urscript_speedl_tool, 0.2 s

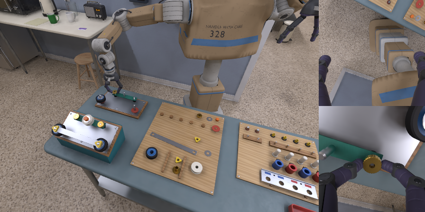R -283 717 841, 0 100 0, -100 0 7, 24, tips 0 -20 146, 0 21 146. L 574 312 703, 0 100 0, -99 0 -11, 126, tips 0 75 146, 0 -74 147. Base. Camera 1653, 0 71 70, 100 0 0

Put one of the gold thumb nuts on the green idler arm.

speedl(in_tool([-0.003, -0.001, -0.003, 0.01, -0.01, 0.03]), a=5) # right
rq_move(234) # right
set_thumb([0.000, -0.033, 0.010]) # right
set_index([0.000, 0.046, 0.012]) # right
speedl(in_tool([0.000, 0.000, 0.000, 0.00, 0.00, 0.00]), a=5) # left
rq_move(0) # left
set_thumb([0.000, 0.000, 0.000]) # left
set_index([0.000, 0.000, 0.000]) # left
set_base([0.000, 0.000, 0.00])
